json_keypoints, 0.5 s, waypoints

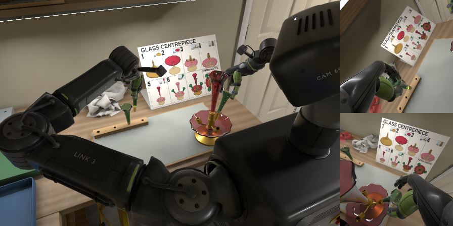R 476 -177 183, -19 40 -90, 98 3 -19, 64, tips 15 7 125, 24 86 126, 7 86 125, -10 41 62, -22 40 56. L 541 175 238, 16 7 -99, -89 45 -11, 19, tips 15 -28 124, 25 -61 125, 6 -62 125, -10 -43 56, -22 -41 51. Base. Camera -135 324 700, 71 -30 -63, -39 -92 0
{"right": {"points": [498.2, -225.0, 291.3, 434.6, -178.4, 191.5, 517.1, -176.0, 175.5], "thumb": [14.9, 7.3, 124.7], "index": [23.9, 86.2, 125.6], "middle": [6.6, 86.5, 125.1], "ring": [-10.4, 40.6, 61.6], "little": [-21.7, 39.7, 55.6]}, "left": {"points": [522.0, 167.2, 356.4, 523.7, 184.2, 236.0, 558.2, 166.7, 240.3], "thumb": [15.1, -27.6, 124.0], "index": [24.7, -61.2, 125.1], "middle": [6.3, -62.1, 124.7], "ring": [-10.4, -43.3, 56.1], "little": [-21.8, -41.4, 51.0]}, "base": [0.0, 0.0, 0.000]}

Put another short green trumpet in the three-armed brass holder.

{"right": {"points": [448.1, -290.9, 351.0, 394.7, -271.6, 237.0, 479.5, -267.1, 229.9], "thumb": [14.6, 7.3, 124.2], "index": [23.9, 87.1, 125.5], "middle": [6.6, 87.4, 125.1], "ring": [-10.4, 40.4, 64.9], "little": [-21.7, 39.5, 58.2]}, "left": {"points": [436.9, 78.3, 353.1, 462.7, 94.7, 236.4, 478.6, 76.8, 239.9], "thumb": [17.0, -41.5, 120.9], "index": [22.9, -52.5, 122.2], "middle": [5.8, -55.1, 121.7], "ring": [-9.7, -42.8, 55.9], "little": [-20.7, -40.0, 52.4]}, "base": [0.0, -0.2, 0.000]}
